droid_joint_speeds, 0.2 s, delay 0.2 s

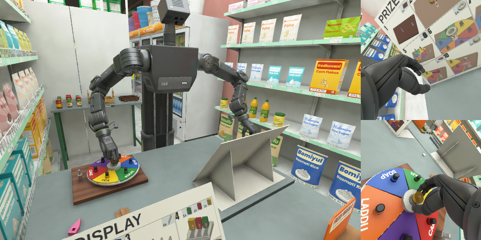R joints -64 20 28 128 54 -38 -31, 180 -352 82, -1 -1 -100, 98 21 -1, 31, tips 12 17 104, 20 62 105, 5 61 104, -8 35 49, -18 34 44. L joints 1 74 -43 127 10 -59 83, 378 319 122, 0 0 -100, -97 -26 0, 31, tips 13 -17 105, 20 -61 106, 6 -61 106, -9 -34 56, -18 -33 50. Torso joints 880. Base. Camera 970 -470 540, -81 49 -32, 50 86 3

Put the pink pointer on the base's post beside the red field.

[0.53, 0.47, -0.16, -0.36, 0.34, -1.27, -1.47, 0.54, 0.000, 0.000, 0.000, 0.000, 0.000, 0.000, 0.000, 0.005, -0.001, 0.000, -0.001, 0.008, 0.000, 0.000, 0.000, 0.01, -0.01, 0.00, 0.01, 0.00, -0.02, -0.01, 0.62, 0.000, 0.000, 0.000, 0.000, 0.000, 0.000, 0.000, 0.000, 0.000, 0.000, 0.000, 0.000, 0.000, 0.000, 0.000, -0.001, 0.000, 0.000, 0.00]
